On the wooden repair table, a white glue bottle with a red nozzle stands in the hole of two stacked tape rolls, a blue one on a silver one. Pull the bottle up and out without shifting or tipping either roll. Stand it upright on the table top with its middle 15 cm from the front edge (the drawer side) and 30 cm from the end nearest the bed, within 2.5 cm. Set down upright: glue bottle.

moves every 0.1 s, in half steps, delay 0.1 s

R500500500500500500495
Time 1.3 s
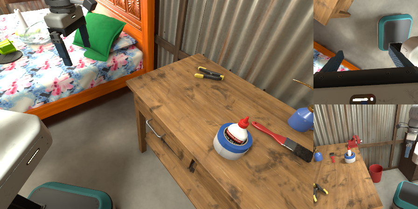C546 R442569369501600500484500401110e404458301

R510502498
R525504493499502498492
R551508487498504496500
R575510481498504496495
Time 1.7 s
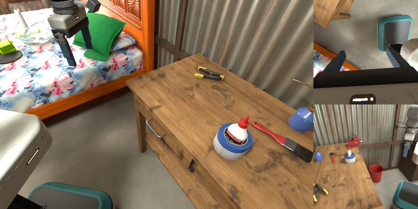C546 R446570368501600500483500401100e405458302

R593512478499504494500
R598514475499504494495
R601514476498506494500
R605514475497506493494
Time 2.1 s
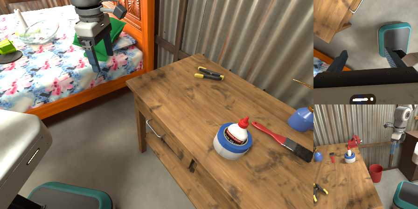C546 R466573363505600499480500402090e413460304

R605514475499506492500
R604512473499506492495
R604512473499506492500
R605512475497506493495
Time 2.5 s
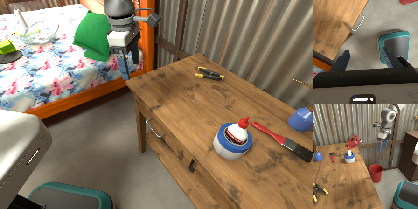C546 R488575357509600497475500403079e424464307

R605512475497506493500
R603514476499506492495
R602514474499506492500
R605514475499506492495
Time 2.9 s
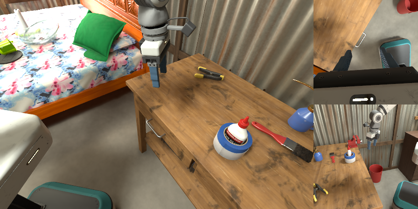C546 R511579351514599495471499404069e436471308

R605514475497506493500
R603514476497506493495
R603514476499506492500
R603516476499504492500
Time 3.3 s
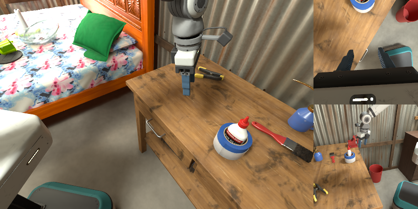C546 R534582345518598493466499406059e449480309

R603518476499504492500
R603520476499504494500
R598522475498504494500
R593526478498504494503
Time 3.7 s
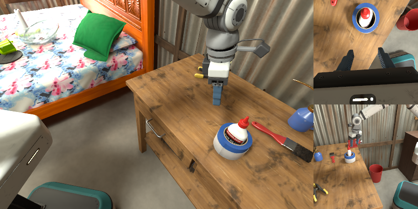C546 R556586339522597491463500407059e462492309

R575524483
R552518489
R528510494501500497494
hold
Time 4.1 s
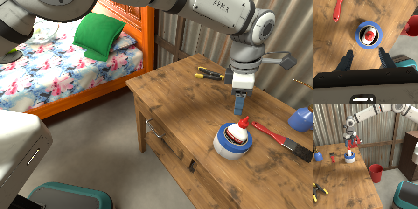C546 R570591335523597490462499408062e472507309

hold
hold
hold
hold
R505504487
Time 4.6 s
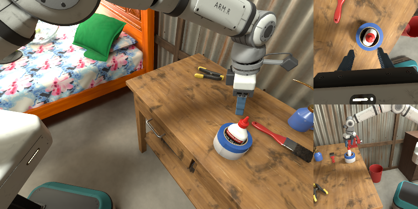C546 R571591335524597490462500408056e473508309

R509514475
R516538471
R521556478
R520554487
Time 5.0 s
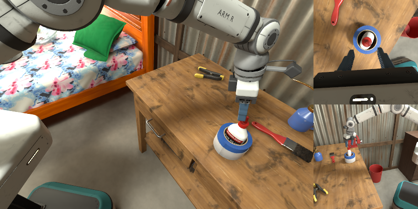C546 R573595331524597490462500408056e475510307

R514538492
R509526496
R506520498
R504512498
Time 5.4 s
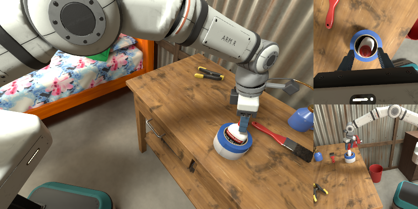C546 R576604329524597490462500408056e478517306

hold
hold
R500500500500500500460
R500500500500500500460
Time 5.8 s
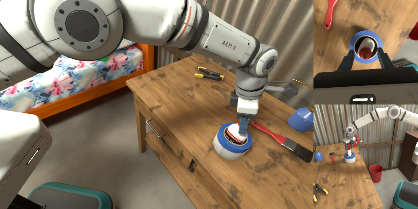C546 R577606328524597490462500408056e479518306

R500500500500500500460
R500498500500500500460
R498500501500500500465
hold
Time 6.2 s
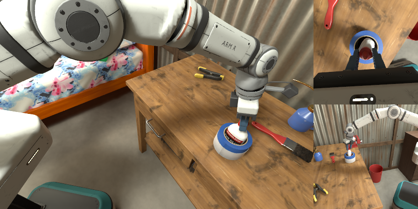C546 R577606328524597490462500408029e479518306

hold
R500500500
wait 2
R500486500
R500470500
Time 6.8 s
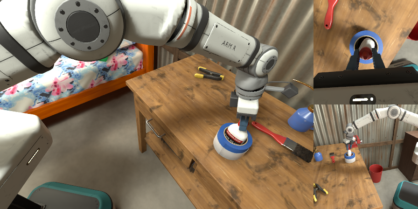C546 R577606328524597490462500408029e479518306

R500446500
R498428501
R500418500
R500418500
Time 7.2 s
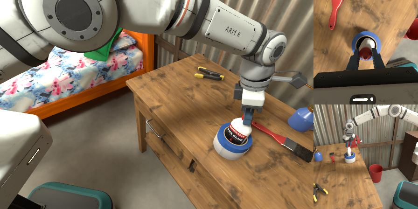C546 R577596328524597490462500408029e477514306

R500432500
R498450501
R498474501
hold
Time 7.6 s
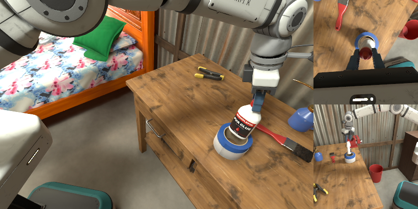C546 R577582328524597490462500408029e475509305

hold
R492498512
R480498528
R466496552
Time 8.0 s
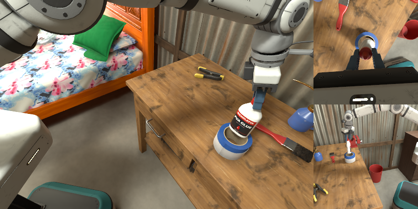C546 R576581329524597490462500408029e475509305

R454496570
R445498580
R442500584
R443500585
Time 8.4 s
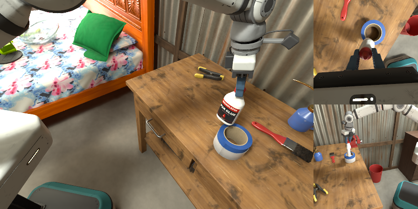C546 R567581344524596490462500408029e470504312

R443502585
R443502585
R443506585
R443514585
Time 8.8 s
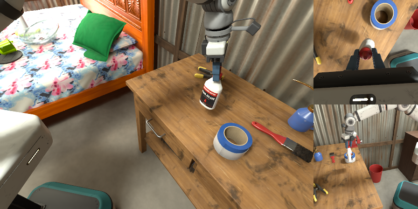C546 R555582363524596490461500408029e463502321

R444524583
R448538577
R455552567
R468566546
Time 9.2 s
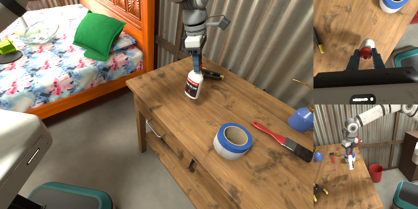C546 R543587381524596490462500408029e458505331

R481572528
R492558512
R497538503
R499522498
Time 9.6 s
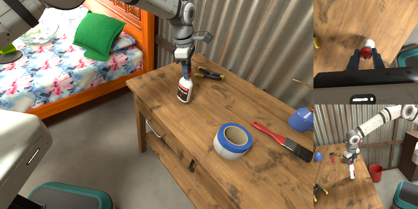C546 R539602388524597490462500408029e458512336

R499516498
R500508500
hold
hold
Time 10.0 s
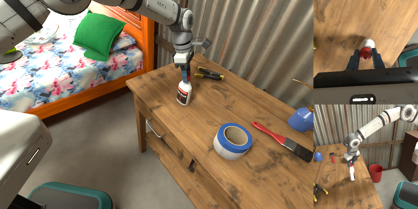C546 R538606388524596490462500408029e459514337

R499502498500500500527
hold
hold
R500502500
hold
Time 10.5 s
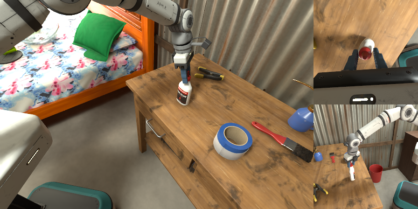C546 R538606388524597490462500408040e459514337

hold
hold
hold
R498490501
R496472502
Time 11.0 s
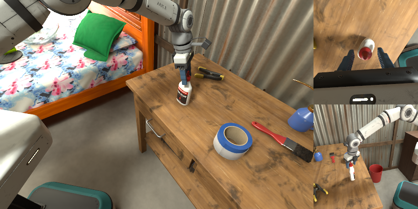C546 R538606388524597490462500408056e459514337

R487448501
R475422498
R463410494
R452410490
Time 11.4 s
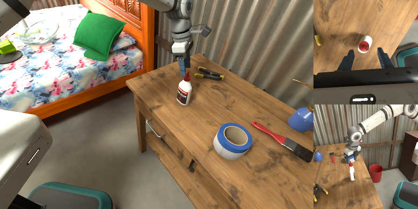C546 R535593388525596490462501408056e456507335

R454426489
R463448490
R477474492499500503500
R489490496
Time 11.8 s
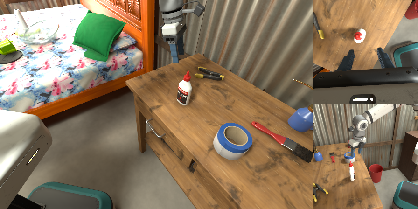C546 R526579386525596490462500408056e448493331

hold
hold
hold
hold
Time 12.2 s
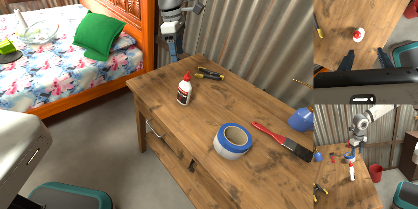C546 R525578386524597490462500408056e447492331

hold
hold
hold
hold
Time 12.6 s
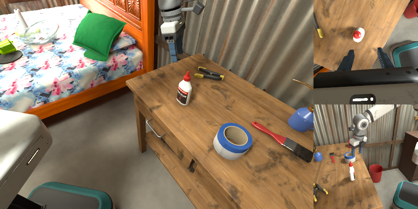C546 R525578386524597490462500408056e447492331

done
